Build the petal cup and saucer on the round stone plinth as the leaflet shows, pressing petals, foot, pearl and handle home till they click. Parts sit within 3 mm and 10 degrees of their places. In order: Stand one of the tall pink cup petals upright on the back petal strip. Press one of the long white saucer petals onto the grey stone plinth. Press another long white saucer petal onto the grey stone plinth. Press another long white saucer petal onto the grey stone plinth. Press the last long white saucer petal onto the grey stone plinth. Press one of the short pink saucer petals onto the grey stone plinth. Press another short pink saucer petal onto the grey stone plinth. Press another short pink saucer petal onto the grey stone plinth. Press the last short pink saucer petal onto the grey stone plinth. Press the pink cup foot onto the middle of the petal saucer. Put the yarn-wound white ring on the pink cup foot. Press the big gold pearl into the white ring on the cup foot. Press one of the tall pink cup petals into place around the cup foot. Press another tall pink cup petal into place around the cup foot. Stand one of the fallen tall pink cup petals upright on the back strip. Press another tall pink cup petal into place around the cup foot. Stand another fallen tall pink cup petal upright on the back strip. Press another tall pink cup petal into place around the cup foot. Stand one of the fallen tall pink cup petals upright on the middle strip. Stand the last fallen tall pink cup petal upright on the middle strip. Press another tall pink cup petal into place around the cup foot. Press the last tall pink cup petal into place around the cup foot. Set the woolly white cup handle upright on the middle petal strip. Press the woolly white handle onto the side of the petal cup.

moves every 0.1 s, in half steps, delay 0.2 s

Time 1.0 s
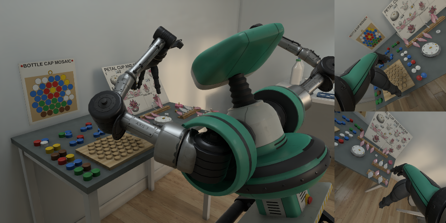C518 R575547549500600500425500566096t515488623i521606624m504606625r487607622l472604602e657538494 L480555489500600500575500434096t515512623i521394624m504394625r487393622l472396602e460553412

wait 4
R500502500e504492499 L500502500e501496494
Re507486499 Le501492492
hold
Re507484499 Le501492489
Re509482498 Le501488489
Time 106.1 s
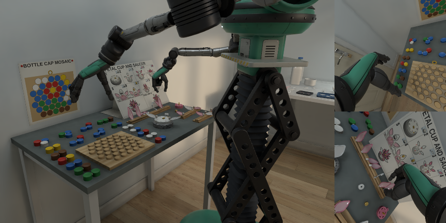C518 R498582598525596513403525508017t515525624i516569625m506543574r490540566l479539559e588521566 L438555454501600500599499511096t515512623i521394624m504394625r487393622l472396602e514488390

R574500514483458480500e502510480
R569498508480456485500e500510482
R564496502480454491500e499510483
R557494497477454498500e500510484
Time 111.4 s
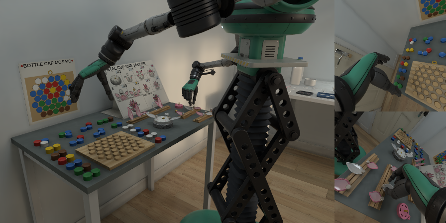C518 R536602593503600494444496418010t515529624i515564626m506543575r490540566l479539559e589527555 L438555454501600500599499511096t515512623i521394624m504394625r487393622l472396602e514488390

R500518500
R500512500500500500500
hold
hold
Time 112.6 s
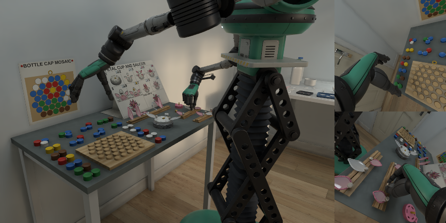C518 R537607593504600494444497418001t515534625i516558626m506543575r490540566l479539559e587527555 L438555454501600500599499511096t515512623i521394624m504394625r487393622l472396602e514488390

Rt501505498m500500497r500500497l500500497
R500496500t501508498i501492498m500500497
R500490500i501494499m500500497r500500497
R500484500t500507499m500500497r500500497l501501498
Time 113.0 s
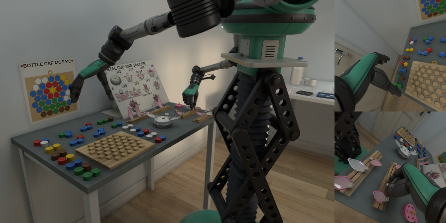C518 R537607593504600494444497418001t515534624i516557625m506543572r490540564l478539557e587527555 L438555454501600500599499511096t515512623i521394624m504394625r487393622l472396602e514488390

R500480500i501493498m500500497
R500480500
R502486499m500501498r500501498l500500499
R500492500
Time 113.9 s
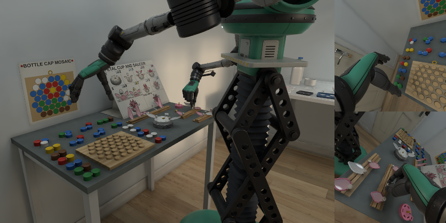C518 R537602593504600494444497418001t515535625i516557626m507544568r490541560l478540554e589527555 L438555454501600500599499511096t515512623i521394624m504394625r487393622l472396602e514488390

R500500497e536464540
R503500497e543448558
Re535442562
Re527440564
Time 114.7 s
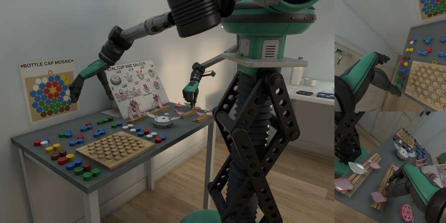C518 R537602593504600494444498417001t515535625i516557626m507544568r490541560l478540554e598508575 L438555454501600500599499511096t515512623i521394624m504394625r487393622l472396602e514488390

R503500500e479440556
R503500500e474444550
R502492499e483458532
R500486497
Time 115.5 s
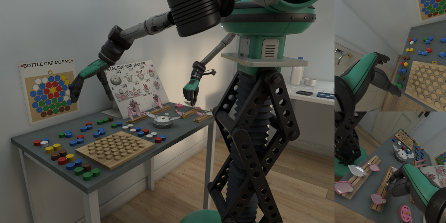C518 R535598591503600494443497418001t515535625i516557626m507544568r490541560l478540554e595492588 L438555454501600500599499511096t515512623i521394624m504394625r487393622l472396602e514488390

R455474454501542502500e548520458
R450474448503550503500e549520452
R444478442503558503500e547528443
R441480437503562503500e543538433
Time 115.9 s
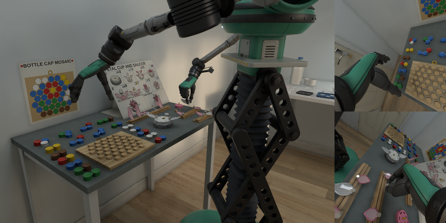C518 R527593582502600494423497436001t515535625i516557626m507544568r490541560l478540554e604496580 L438555454501600500599499511096t515512623i521394624m504394625r487393622l472396602e514488390

R437482436502566506500e538554417
R437482436502568506500e528566399
R435486434503568503500e512580379
R432490434504566502500e491584367
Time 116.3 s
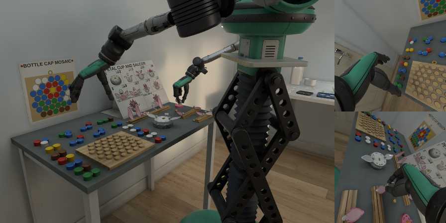C518 R513590568497600497402497482001t515535625i516557626m507544568r490541560l478540554e612506564 L438555454501600500599499511096t515512623i521394624m504394625r487393622l472396602e514488390

R435498437504562502500e472580365
R440504443503556500500e460566373
R449514451503544500500t502507498r500501500e457550401
R463524461504530499500e461534434
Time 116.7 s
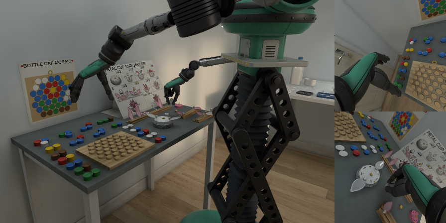C518 R502590558496600499402496520001t515535625i516557626m507544568r490541560l478540554e608521538 L438555454501600500599499511096t515512623i521394624m504394625r487393622l472396602e514488390

R480532475503514497500e474520472
R492530491e487508500
R502522499500500500500e496500514
R501512502e501498517
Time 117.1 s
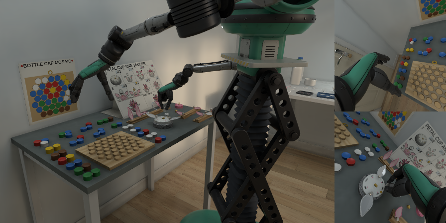C518 R497595552497600502406497533001t516535625i516557626m507544568r490542560l478540554e602526530 L438555454501600500599499511096t515512623i521394624m504394625r487393622l472396602e514488390

Re502498519
R502502499e502498519
Re502498512
R500500500
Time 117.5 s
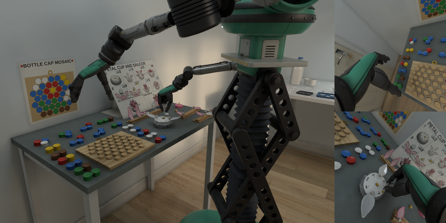C518 R497597552497600502406496533001t516535625i516557626m507544568r490542560l478540554e603526534 L438555454501600500599499511096t515512623i521394624m504394625r487393622l472396602e514488390

hold
hold
Rt500508498i501492498
R501504502503498497500t500509497i501491497m500500498r500500499l500501499e500498510
R504508502505496496500r500501498e499496521
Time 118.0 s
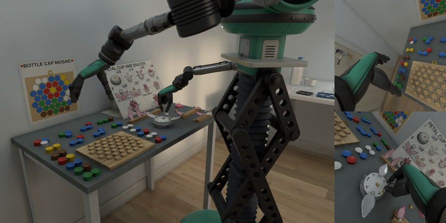C518 R497597552497600502406496533001t516535625i516557626m507544568r490542560l478540554e603525534 L438555454501600500599499511096t515512623i521394624m504394625r487393622l472396602e514488390

R505510503507494496500m500500498l500501498e500496526
R505510503506494498500e499496524
R503508503e499498521
R500504500e498498520
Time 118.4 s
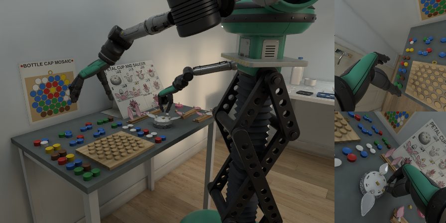C518 R498598553499600506405497530001t515535624i516556626m507545566r490542558l478541553e602525538 L438555454501600500599499511096t515512623i521394624m504394625r487393622l472396602e514488390

R500504500e497498518
R500504500e498498517
R500506500e497498518
R502508499e496498517
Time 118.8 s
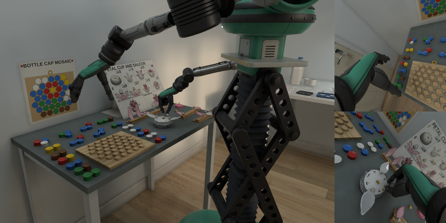C518 R498599553499600506405497530001t515535624i516557626m507545565r490542558l478541552e602524542 L438555454501600500599499511096t515512623i521394624m504394625r487393622l472396602e514488390

R502508499e496498514
R500510500e496498511
R500512500e495500509
R500514500e495500509
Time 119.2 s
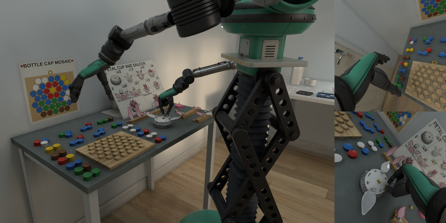C518 R498601553498600506405497530001t515535624i516557626m507545565r490542558l478541552e602524545 L438555454501600500599499511096t515512623i521394624m504394625r487393622l472396602e514488390

R502514499e495500509
R502510499e496500508
R500498500
R501498502
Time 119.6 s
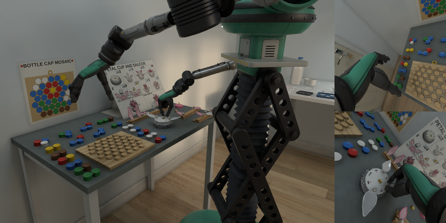C518 R497603553498600506405496530000t514535624i516557626m507545565r490542558l478541552e601524547 L438555454501600500599499511096t515512623i521394624m504394625r487393622l472396602e514488390

hold
hold
R502500499
hold
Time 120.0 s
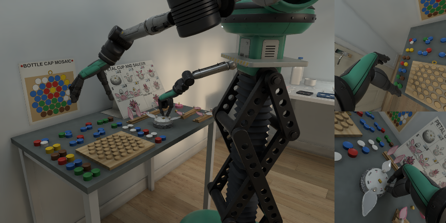C518 R498603553499600506405497530000t515535624i516557626m507545565r490542558l478541552e601524548 L438555454501600500599499511096t515512623i521394624m504394625r487393622l472396602e514488390

Rt501506499i501492498m500500499r500500499
Rt501502499i501497499r500500499
Rt500499500i500501500m500500501r500500501
Rt500499500m500500501r500500501
Rt500498500i500502500
Rt500497500i500502500
Rt500496500i499503500
R500498500t500499500i499503499
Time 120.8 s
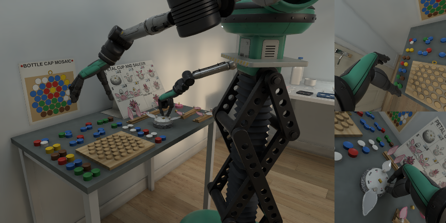C518 R498603553499600506405497530003t515534624i516560626m507545566r490542558l478541552e601524547 L438555454501600500599499511096t515512623i521394624m504394625r487393622l472396602e514488390

Ri499503499m500499501r500499501l500500501
Ri500501499m500500502r500500503
Rm500501504r500501504l501497503
Rm500501504r500500504l501498504e497496515
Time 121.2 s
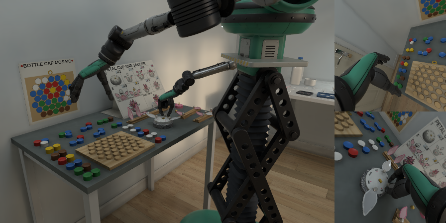C518 R498603553499600506405497530007t515532624i515563625m507544566r490542559l478541553e601524547 L438555454501600500599499511096t515512623i521394624m504394625r487393622l472396602e514488390

Rt500499500l500499502
Rm499500502l500500502
R502500499m499500502r500500502l500500502
hold
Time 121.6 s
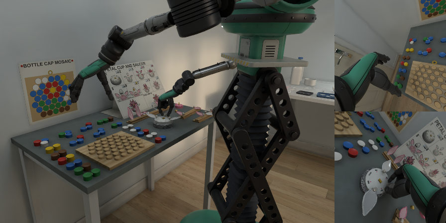C518 R498603553499600507405497530007t515531624i515563625m507545571r490542563l478539556e601523549 L438555454501600500599499511096t515512623i521394624m504394625r487393622l472396602e514488390

Rm500500502r500499502
Rt501499500i500501500l501500502
R500494500m500499501
R500486500m500499501r500499501
R504474502
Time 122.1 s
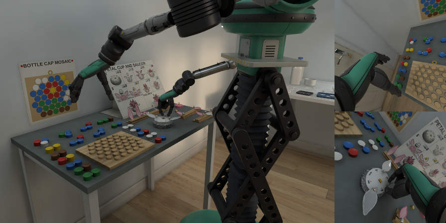C518 R498602553499600506405497530008t515531624i515563625m506545573r490541566l479539559e601523549 L438555454501600500599499511096t515512623i521394624m504394625r487393622l472396602e514488390

R512468505502498499500t500499500
R529468513502490499500m500500501
R546472521502480499500
R564478527503466497500
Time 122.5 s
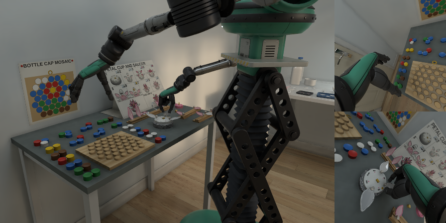C518 R500597554499600507404497527009t515530624i516563625m506544574r490540566l479539560e604519552 L438555454501600500599499511096t515512623i521394624m504394625r487393622l472396602e514488390

R574482530503456497500
R563488526503460497500
R544494518502470499500
R530496511502476499500
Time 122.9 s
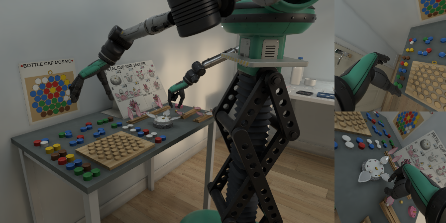C518 R513593560498600509400498501009t515529624i516564625m506544575r490540566l479539560e610502569 L438555454501600500599499511096t515512623i521394624m504394625r487393622l472396602e514488390

R529496510502478499500e498458533
R530496511503480497500e512474505
R530498514503480497500e531496469
R530498517503478500500e541510446
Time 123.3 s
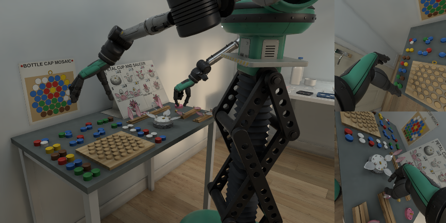C518 R519592563497599511401499485009t515529624i516564625m506544575r490540566l479539560e611494575 L438555454501600500599499511096t515512623i521394624m504394625r487393622l472396602e514488390

R532498517504476502500e540514438
R534500516504474502500e532512445
R533500515504474499500e527508454
R531498516504472499500e518506465
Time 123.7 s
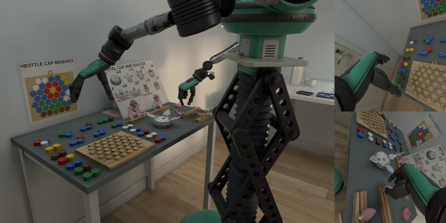C518 R527591566495599512406499466009t515529624i516564625m506544575r490540566l479539560e619496564 L438555454501600500599499511096t515512623i521394624m504394625r487393622l472396602e514488390

R546502521504464499500e516504466
R565504529506450501500e516502466
R576506533506442501500e514502473
R578510534507442502500e507500486
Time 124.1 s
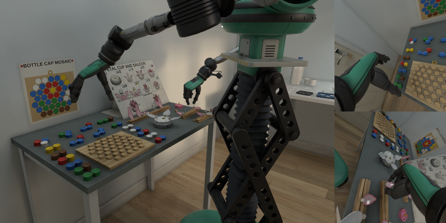C518 R535592570492599513416501445009t515529624i516564625m506544575r490540566l479539560e623496557 L438555454501600500599499511096t515512623i521394624m504394625r487393622l472396602e514488390

R571514532504450502500e501506492
R561518527504458502500e497506497
R545520520503470500500e494508502
R530520514502484499500e494506505
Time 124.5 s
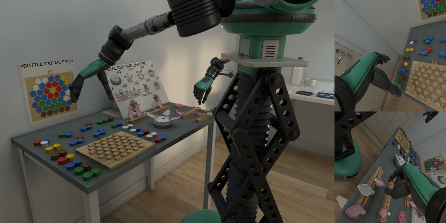C518 R551594577484598512443501418009t515529624i516564625m506544575r490540566l479539560e624497554 L438555454501600500599499511096t515512623i521394624m504394625r487393622l472396602e514488390

R518518509500494500500e494506505
R510514502e495504504
Re498502501
R500502500
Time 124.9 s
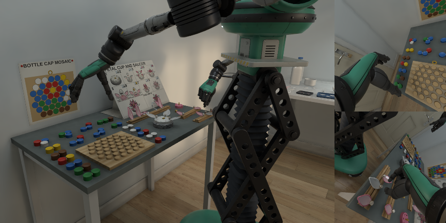C518 R554598578483598512447501415009t515529624i516564625m506544575r490540566l479539560e623498555 L438555454501600500599499511096t515512623i521394624m504394625r487393622l472396602e514488390

hold
hold
hold
R498508501
R498516504499498498500
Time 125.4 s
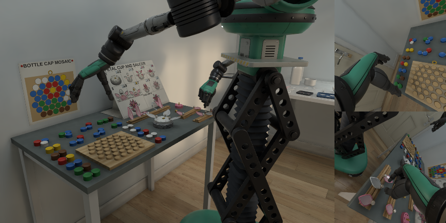C518 R554598578484598512446501416009t515529624i516564625m506544575r490540566l479539560e622498555 L438555454501600500599499511096t515512623i521394624m504394625r487393622l472396602e514488390

R498524504e486524496
R498526504e485528491
R500528503e488522495
R501524502
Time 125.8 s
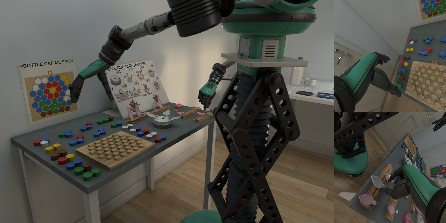C518 R554603579484598511447501415009t515529624i516564625m506544575r490540566l479539560e620503554 L438555454501600500599499511096t515512623i521394624m504394625r487393622l472396602e514488390

R500518500
R500512500
hold
hold
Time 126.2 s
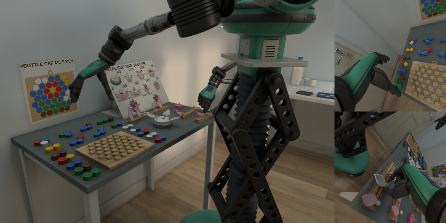C518 R554606579484598511447501415009t515529624i516564625m506544575r490540566l479539560e618505555 L438555454501600500599499511096t515512623i521394624m504394625r487393622l472396602e514488390

hold
Rt500505500i500496500
hold
Ri500496500
Rt500504500i501495500
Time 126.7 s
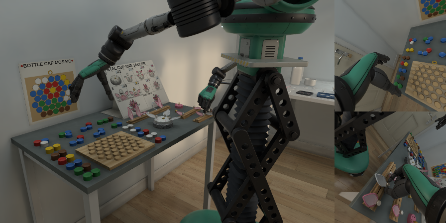C518 R554607579484598511447501415005t515532624i516561625m506544575r490540566l479539560e618505555 L438555454501600500599499511096t515512623i521394624m504394625r487393622l472396602e514488390

Rt500504500
Rt499502500i500497500
R500498500t500504499i500496499m500500499r500500499l500500499
R500494500t500505498i500495498m500500497r500500497l500500498
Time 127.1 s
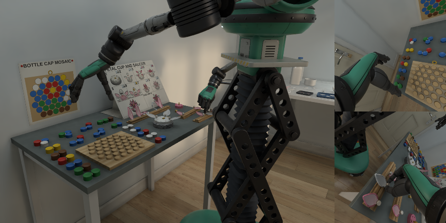C518 R554607579484598511447501415002t515535625i516559626m506544575r490540566l479539560e618505555 L438555454501600500599499511096t515512623i521394624m504394625r487393622l472396602e514488390

R500488500t501507498i501493498l500500497
R500484500m500500497r500500497
R500484500m500500497r500500497l500500497
R502490499m500500497l500501498
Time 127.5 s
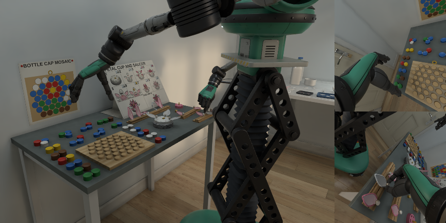C518 R554605579484598511447501415001t515535624i516558626m506544572r490540563l479539557e619504555 L438555454501600500599499511096t515512623i521394624m504394625r487393622l472396602e514488390

R500494500
R500498500m500500497r499501498l500501499
hold
hold
